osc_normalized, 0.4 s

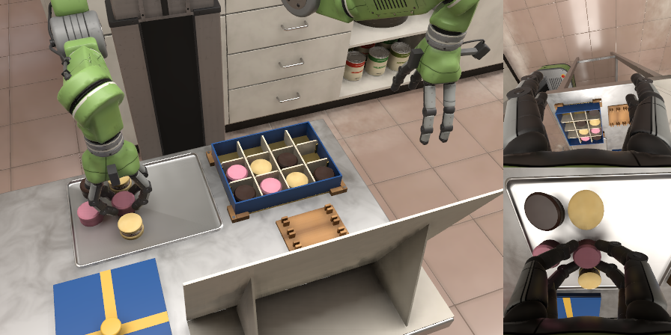R 415 -171 914, 0 0 -100, -5 100 0, 22, tips 19 -19 145, 18 19 145, -18 20 145, -18 -20 145. L 447 400 1035, 0 0 -100, 99 -13 0, 126, tips 19 73 147, 18 -74 146, -18 -74 146, -18 74 146. Base. Camera 1014 -100 1630, -64 19 -75, 28 96 1

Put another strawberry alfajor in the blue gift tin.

[-0.002, -0.002, 0.253, 0.000, 0.000, 0.000, 0.89, 0.000, 0.000, 0.000, 0.000, 0.000, 0.000, 0.000, 0.000, 0.000, 0.000, 0.000, 0.000, 0.000, 0.000, 0.000, 0.000, 0.000, 0.000, -1.00, 0.000, 0.000, 0.000, 0.000, 0.000, 0.000, 0.000, 0.000, 0.000, 0.000, 0.000, 0.000, 0.000, 0.000, 0.000]
